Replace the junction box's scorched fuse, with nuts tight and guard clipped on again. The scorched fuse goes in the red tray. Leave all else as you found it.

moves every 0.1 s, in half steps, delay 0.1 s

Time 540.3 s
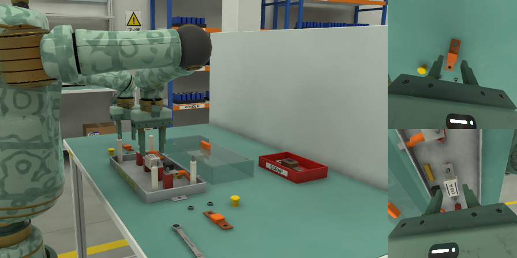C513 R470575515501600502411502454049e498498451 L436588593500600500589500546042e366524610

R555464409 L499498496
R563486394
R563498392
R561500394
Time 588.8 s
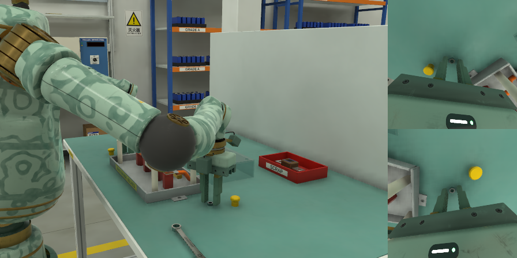C513 R511595467499600500584501445023e489538398 L440595573500600500584500446023e380523609

L498504499
hold
hold
R498498499500500500477 L500498500500500500477
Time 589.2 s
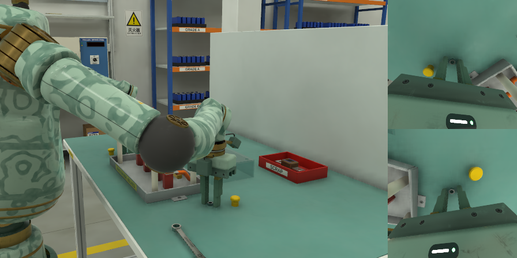C513 R511595467499600500584501445023e489538398 L440595573500600500584500446023e380523609

hold
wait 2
R500498500 L498498499
R500488500 L498488499
R500476500 L500476500
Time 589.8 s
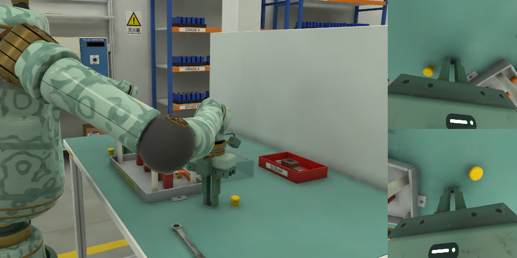C513 R511595467499600500584501445013e489538398 L440595573500600500584500446012e380523609

R500470500 L500470500
R500472500 L500470500
R498480499 L500478500
R498486499 L498486499
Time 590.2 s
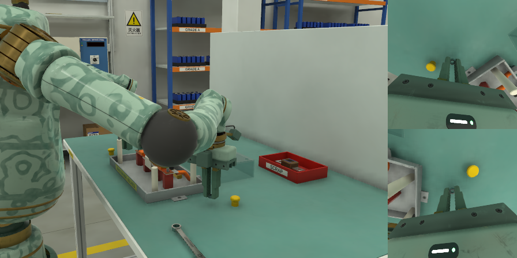C513 R511590467499600500584501445013e490535397 L440589573500600500584500446012e380521610

L498494499
hold
hold
R498476499 L502472501
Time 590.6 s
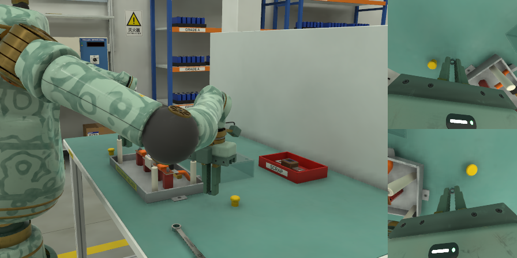C513 R511588467499600500584501445013e491534397 L440588573500600500584500446012e379520610

R496450499 L502442499500498500500
R493424502500494500500 L505416487500490500500
R485410511500484500500 L512404470499478502500
R466422528499462502500 L528426439499456502500
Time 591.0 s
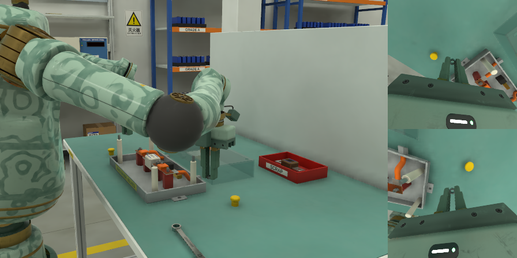C513 R510575467500600501586500448013e492529397 L441573571501600500587499451012e380514611

R446448550499438502500 L547458409499434502500
R434472563500422500500 L556482395500420500500
R427488568500416500500 L557492391500416500500
R423496567499414502500 L558496389500416500500
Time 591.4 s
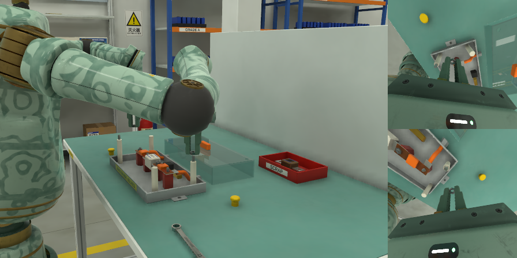C513 R497565479500600500600500495013e497524406 L451565551500600500600500501012e400506605

R426498561501420502500e503526575 L557496391501418498500
R444504547502438501500e497530559 L548500405499430498500
R463512532502458501500 L535504429499446498500
R481520516502478501500 L518520461499468498500
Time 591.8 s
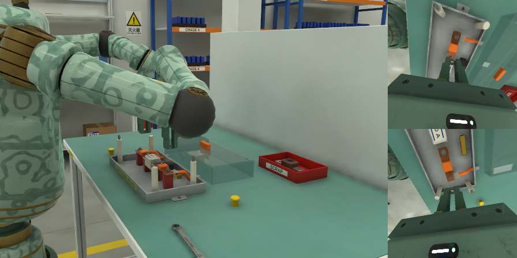C513 R484566491499600500588501548013e498529422 L462565529499600501584500555012e422499590

R495526503 L507532487
R498520499 L502526499498498499500
R500510500 L501512498
L500504500
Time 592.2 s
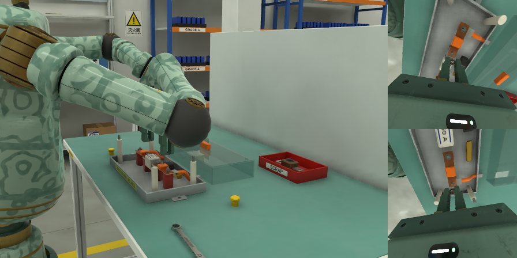C513 R482571492499600500585501553013e496535423 L464570526500600500578500563012e427501586

hold
L498500499
hold
hold
hold
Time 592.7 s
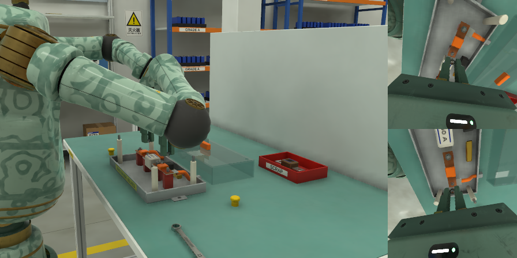C513 R482571492499600500585501553013e496535423 L464571525500600500578500562012e427502586

R499512498 L498510499
R499524498498500499500 L498522499
R499526498 L499528498
R500524500 L499526498
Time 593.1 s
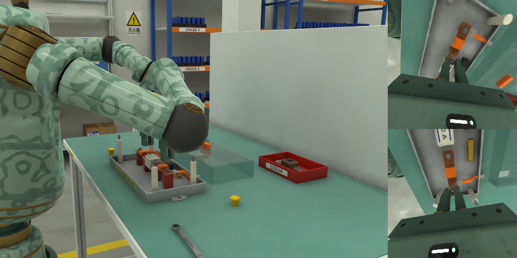C513 R482575492499600499585501553013e495538423 L464575525500600500578500562012e427505585

R500522500 L498524499
R500520500 L498520501
R498516499 L498516499
R498510499 L500510500
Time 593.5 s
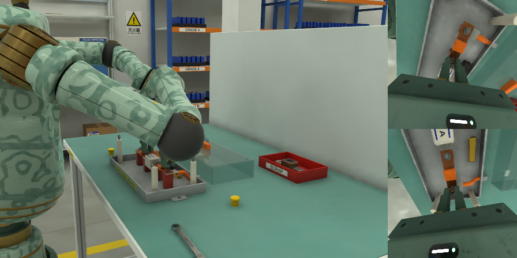C513 R482579492499600499585501553013e493541422 L464579525500600500578500562012e427508585

R498508499 L500508500
R500508500 L500506500
hold
hold
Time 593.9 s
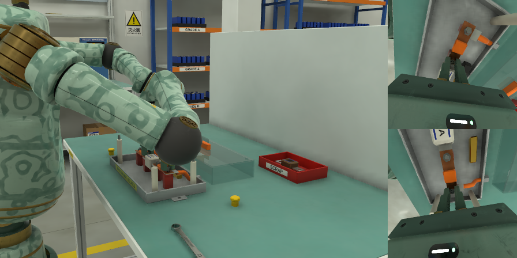C513 R482581492499600499585501553013e492543422 L464581525500600500578500562012e427509585

R499502498 L498502499
R501504498500508500500 L498504499500508500500
R501504498500546500500 L498504499500546500500
R501504498500584500500e507488498 L498504499500588500500
R499504498500602500500 L500504500500606500500
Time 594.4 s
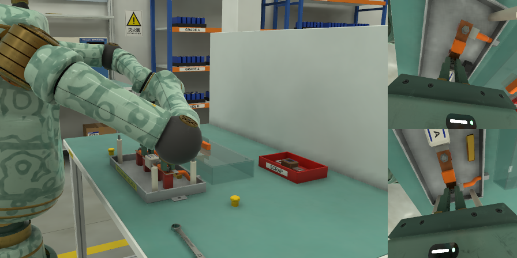C513 R482581492499600500592501539013e493542422 L464581525500600500587500550012e427510585

R498504499500606500500 L500504500500608500500
R498506499498606499500 L500504500500608500500
R498506499498606499500e508482500 L500504500500610500500
R498506499500606500500 L500506500500610500500
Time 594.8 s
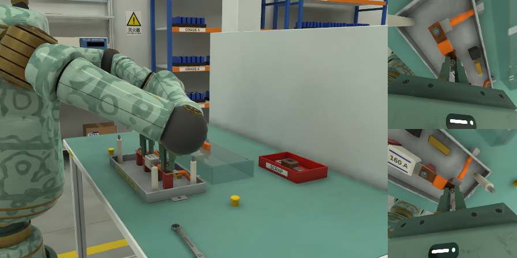C513 R483581492500600500593500462013e495537421 L464581526500600500596500471012e426515586

R499506498500606500500 L500506500500610500500
R499506498500606500500 L500506500500610500500
R499504498500606500500e504486499 L500506500500608500500
R499504498500606500500 L500506500500608500500
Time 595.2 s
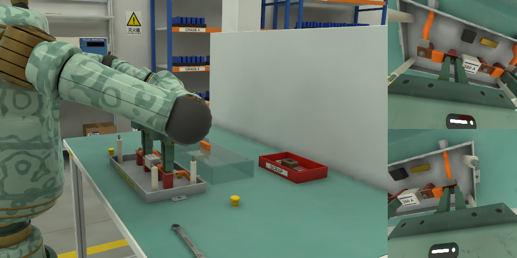C513 R483581492501600501537501407013e497532421 L464581527500600500542500409012e425520586

R499504498500604500500 L500506500499610502500
R498504499499606502500 L500506500499610502500
R498504499499606502500 L501504498500610500500
R498504499500606500500 L501504498498610499500
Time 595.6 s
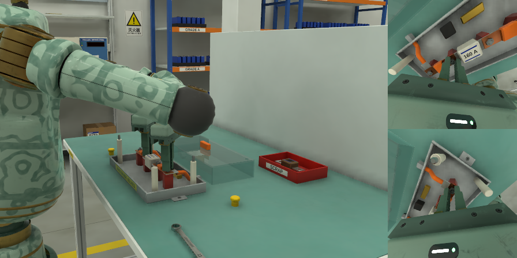C513 R482581491501600501458501409013e499528421 L465581527499600501462500408012e423525585

R500504500500598500500 L501504498498602501500e491534494
R500504500499560502500 L501504498500562500500
R500504500500522500500 L501504498500522500500
hold
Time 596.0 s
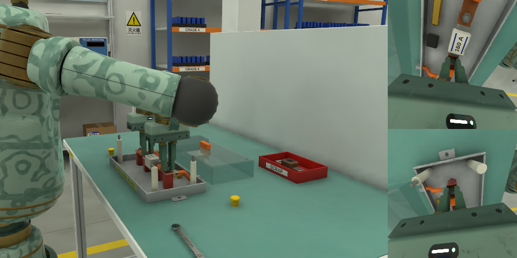C513 R482581491501600500412501453013e500524422 L465581527500600501412500452012e422530584

hold
R500504500500500500514 L501504498498500499515
R500504500500500500505 L501504498500500500505
hold
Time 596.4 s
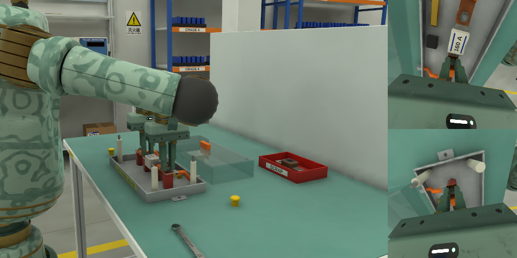C513 R482581491501600500411501455013e500524422 L465581527500600501411500454012e422530584

hold
hold
hold
hold
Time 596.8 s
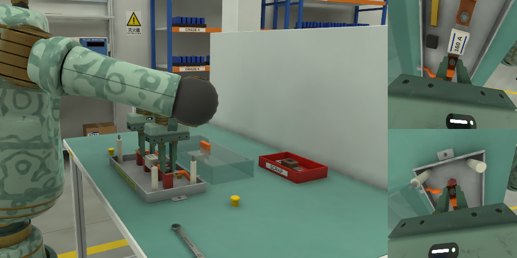C513 R482582491501600500411501455018e500524422 L465582527500600501411500454017e422530584

hold
R498498499500492500500 L498498499498492499500
R498488499499450502500e499508498 L499488498498450499500
R501478498499406502509e497510497 L499476498500406500509
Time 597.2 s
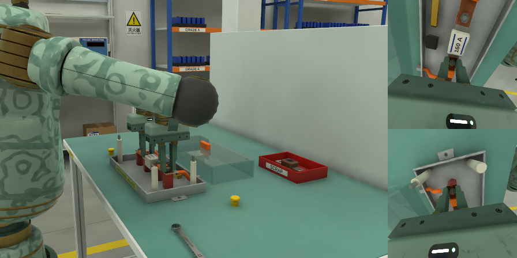C513 R482582491501600500415501448018e500525422 L465582526500600500415500447017e422529585

R501480498500388500500e497512497 L500480500500388500500
R498488499500384500500e496516501 L500488500500384500500
R499494502500384500500e494522500 L500494500500384500500
R500496500500384500500 L500496500500384500500
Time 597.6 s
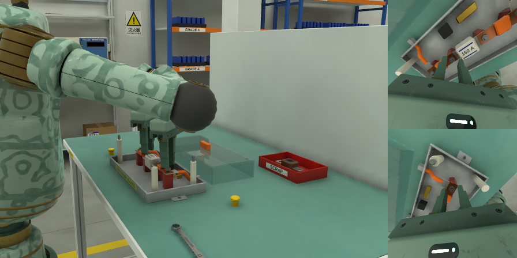C513 R483578491500600500472500404027e499527421 L465578527500600500474500404026e424522586

R499498498500384500500 L498498499500384500500
R498500499500384500500 L498500499500384500500
R500500500500384500500e489530503 L500500500500384500500
R500498500500384500500 L500498500500384500500
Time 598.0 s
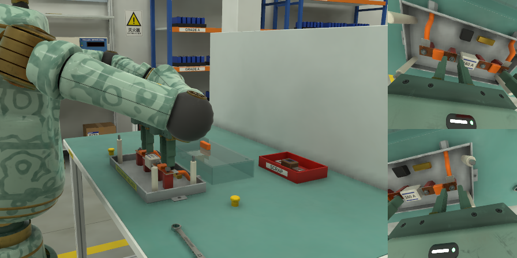C513 R483578491500600500558500418027e497532422 L464578526500600500559500419026e425515586

R498498499500382500500 L500498500500384500500
R498500499500382500500e486534505 L498500499500384500500
R500510500500384500500 L498510499500384500500
R500520500500394500500 L498518499500392500500
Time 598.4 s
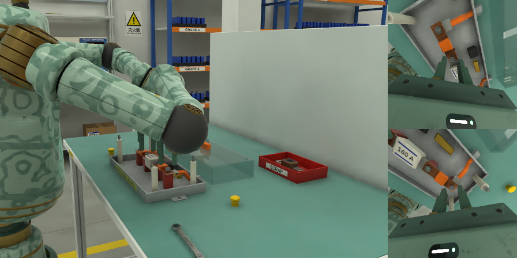C513 R483577492499600500600501495027e495539422 L464578526500600500600500495026e427509586

R500518500500434500500 L499516502500432500500
R498512499500478500474 L498510501500478500474
L498504499
hold
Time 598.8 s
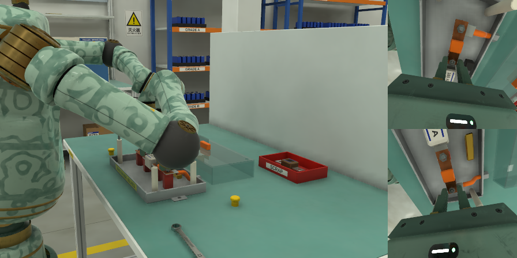C513 R483581492499600499589501545013e491545422 L464581526500600500589500546012e428507585

hold
R500500500500508500500 L498502499500508500500
R500502500500550500500e502492499 L498502499500550500500
R500502500500594500500 L500502500499594502500
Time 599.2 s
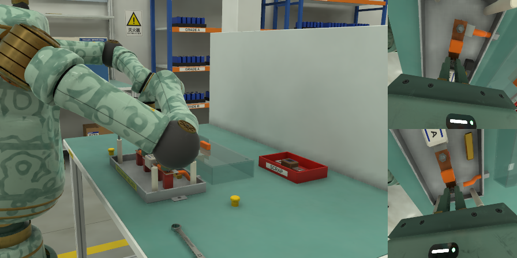C513 R483581492499600499592501538012e491545422 L464581526500600500592499539012e428507585

R500502500500614500500 L501502498499614502500
R500502500500618500500e513478497 L501502498500618500500
R500502500500618500500 L501502498498618499500
R500502500501618498500 L500502500498618501500
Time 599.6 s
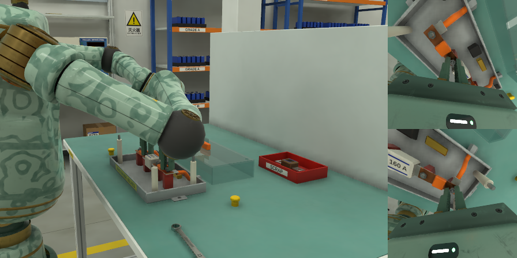C513 R483581492499600500589501455012e494540421 L464581526500600500590500457012e427512585

R500502500499618498500 L500502500499618502500
R502502501500616500500e508480500 L500502500500618500500
R502502499500616500500 L501502498500618500500
R502502499498616499500 L501502498500618500500
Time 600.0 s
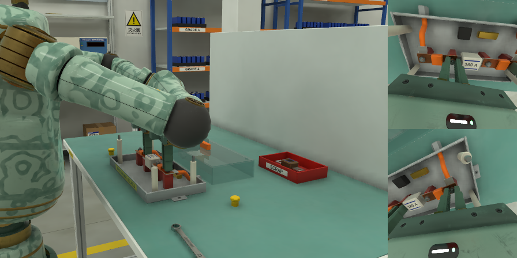C513 R482581491500600501521501402012e496534421 L464581527500600500522501403012e425518586

R501502498498618499500 L501502498498618499500
R501502498501618498500e506482500 L501502498499618502500e490536497
R501502498501616498500 L501502498499618502500
R503502497498608499500 L501502498498610499500
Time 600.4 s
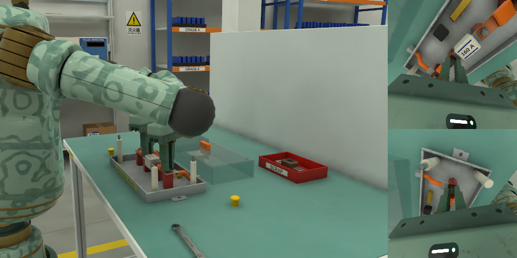C513 R482581492501600501436501423012e498529421 L465581527499600501438500422012e424524585

R501502496498568499500 L501502498498568499500
L501502498500524500500
R501502496 L501502498500506500500
R501502496500500500500
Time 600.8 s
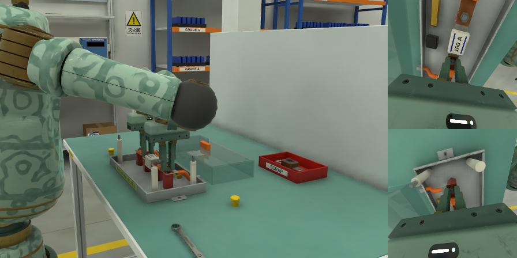C513 R482581492501600500411501455012e499526422 L465581527500600501411500454012e423528585

hold
R501502496498500499514 L501502498500500500515
R501502496498500499505 L501502498500500500505
hold
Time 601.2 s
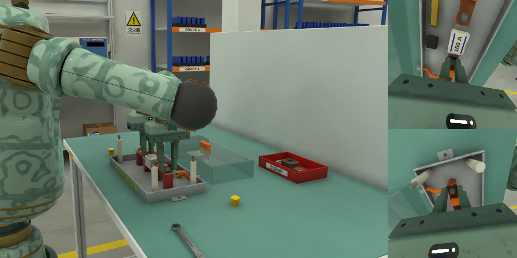C513 R482582491501600500410501456026e499526421 L465581526500600501411500454024e423528585

hold
R498496499500490500500 L498496499500492500500
R498486499500450500500 L500486500500450500500
R500478500500406500509e496508499 L500476500500406500509
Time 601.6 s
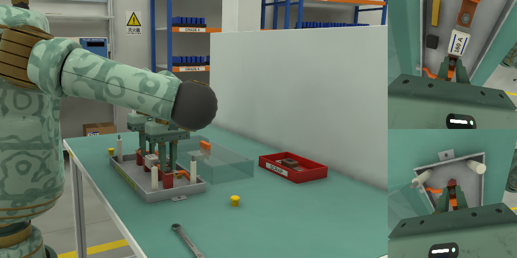C513 R482581491501600500415501448017e499526421 L465581526499600501415500447017e423528585

R500482500500386500500e494518498 L498478499501388498500
R498490499500384500500e494522500 L496488499500384500500
R498496499500384500500e494524500 L498496501500384500500
R498498499500384500500 L501498502500384500500
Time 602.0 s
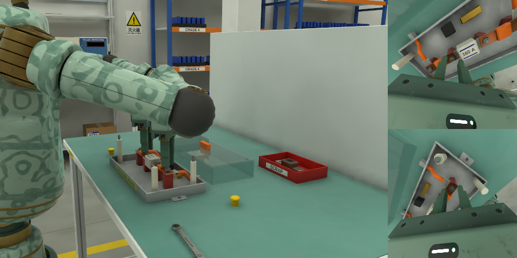C513 R483578491501600501483501401026e498529421 L464578527499600500485500401026e425519586

R498500499500384500500 L500498500500384500500
R500500500500384500500e488530505 L499498498500384500500
R500500500500384500500 L498498499500384500500
R500500500500384500500 L500498500500384500500
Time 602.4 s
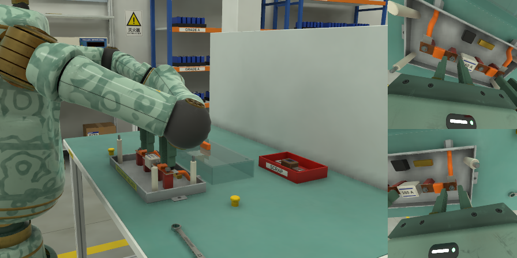C513 R483578491499600501567501425026e496535421 L464578526500600500568500426026e426513586

R500500500500384500500e484530504 L500500500500384500500
R498502499500384500500 L500502500500384500500
R498512499500384500500 L498510499500384500500
R500520500500392500500e474548506 L498518499500392500500
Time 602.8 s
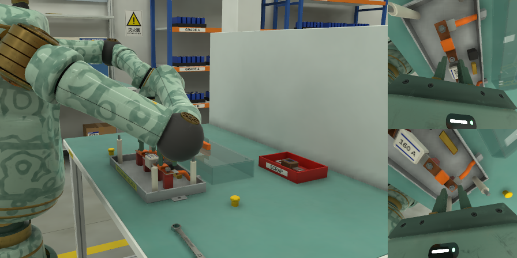C513 R483578492499600500600501506026e493541422 L464578526500600500600500507026e427506585

R502518501500434500500e478538505 L500516500500434500500
R500512500500478500474e487518501 L500510500500478500474
L498504499
hold
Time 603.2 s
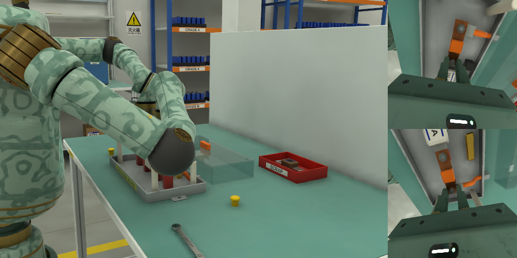C513 R483582492498600499589502545013e489549423 L464581526500600500589500546012e428504584

R500500500
R500500500501508498500 L498502499500508500500
R500500500501550498500 L498502499500550500500
R500500500500594500500 L498502499499594502500
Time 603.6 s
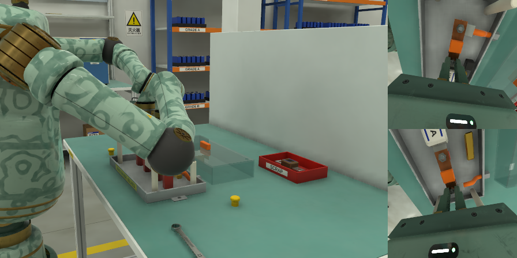C513 R483582492499600500592501538013e489548423 L464581526501600500592500539012e428505584

R500500500500614500500e516474496 L500502500499614502500
R502500501500618500500 L500502500500618500500
R502500501500616500500 L500502500500618500500
R502502501498616499500e513476499 L500502500500618500500
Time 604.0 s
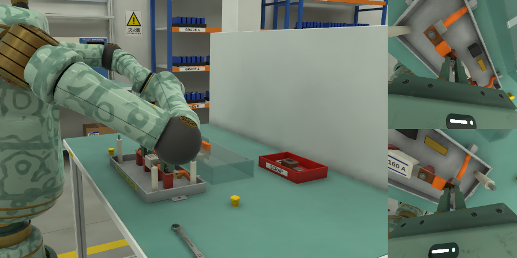C513 R482582491499600501589501455013e492543422 L464581526500600500590500457012e427510585

R502502501499616498500 L500502500500618500500
R502502501499616498500 L500502500500618500500
R502502501501618498500e511478499 L501502498500618500500e492536500
R502502499501618498500 L501502498500618500500
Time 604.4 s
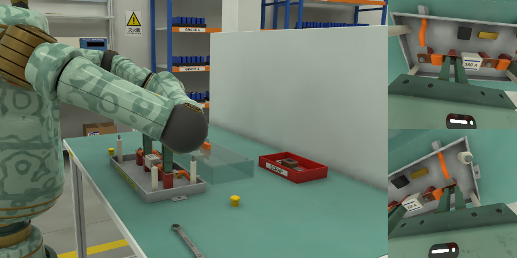C513 R482582491500600501521501402013e495537421 L464581527500600500522500402012e426516586

R502502499500616500500 L501502498500618500500
R502502499500616500500 L501502498499618502500
R502502499498618499500e508480502 L501502498499618502500
R503500497498608499500 L501502498498610499500
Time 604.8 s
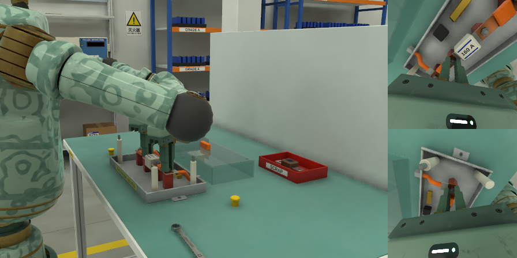C513 R482582492501600501436501423013e497531421 L465581527499600501438500422012e424522585

R503500497498566499500 L501502498498568499500
R501500496498524499500 L501502498500524500500
hold
hold
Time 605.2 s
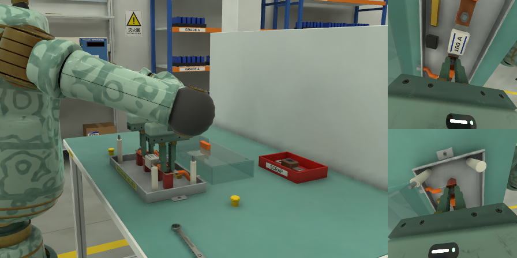C513 R482582492501600500410501456013e498529421 L465581527500600501411500454012e423526585

R501500496500498500514 L501502498500500500515
R501500496500498500505 L501502498500500500505
R501498498500490500500 L499498498500492500500
R498486499498450499500 L498486499500452500500
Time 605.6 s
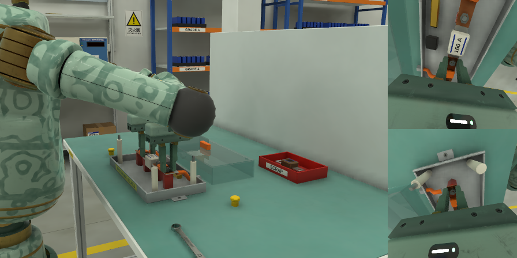C513 R483582491501600500412501453018e498529421 L465582526500600501413500451017e424526585

R496476501498406499509e499506504 L499476502500406500509
R498480501500388500500e495516503 L500480500500386500500
R500490500500384500500e494520500 L498488499500384500500
R501496498500382500500e492522500 L498494499500384500500
